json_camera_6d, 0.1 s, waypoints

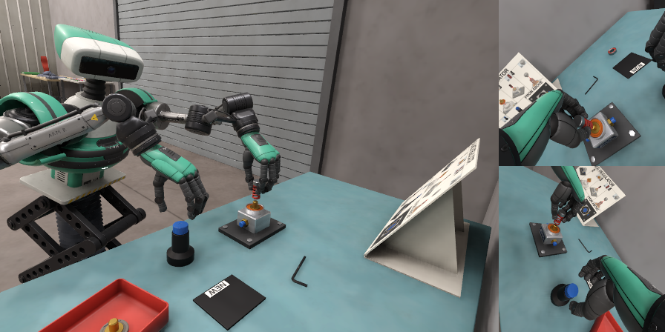R -146 85 603, -7 95 31, 100 9 -3, 50, tips 15 14 124, 21 79 126, 4 80 125, -13 80 121, -27 82 109. L 18 54 735, -7 95 31, -70 -27 67, 14, tips 15 -30 124, 21 -59 126, 3 -60 126, -12 -53 122, -28 -55 109. Camera 399, 7 -95 -31
{"right": {"position": [-0.146, 0.085, 0.603], "rotation": [0.050, -0.305, 0.951, 0.996, 0.087, -0.025], "gripper": 0.050, "thumb": [0.015, 0.014, 0.124], "index": [0.021, 0.079, 0.126], "middle": [0.004, 0.080, 0.125], "ring": [-0.013, 0.080, 0.121], "little": [-0.027, 0.082, 0.109]}, "left": {"position": [0.018, 0.054, 0.735], "rotation": [-0.714, 0.167, -0.680, -0.697, -0.267, 0.666], "gripper": 0.014, "thumb": [0.015, -0.030, 0.124], "index": [0.021, -0.059, 0.126], "middle": [0.003, -0.060, 0.126], "ring": [-0.012, -0.053, 0.122], "little": [-0.028, -0.055, 0.109]}}

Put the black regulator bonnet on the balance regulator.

{"right": {"position": [-0.146, 0.086, 0.603], "rotation": [0.050, -0.304, 0.951, 0.996, 0.087, -0.025], "gripper": 0.050, "thumb": [0.015, 0.014, 0.124], "index": [0.021, 0.079, 0.126], "middle": [0.004, 0.080, 0.125], "ring": [-0.013, 0.080, 0.121], "little": [-0.028, 0.082, 0.110]}, "left": {"position": [0.018, 0.054, 0.734], "rotation": [-0.715, 0.171, -0.677, -0.695, -0.270, 0.666], "gripper": 0.001, "thumb": [0.015, -0.040, 0.122], "index": [0.020, -0.055, 0.124], "middle": [0.004, -0.054, 0.123], "ring": [-0.012, -0.053, 0.122], "little": [-0.028, -0.055, 0.109]}}
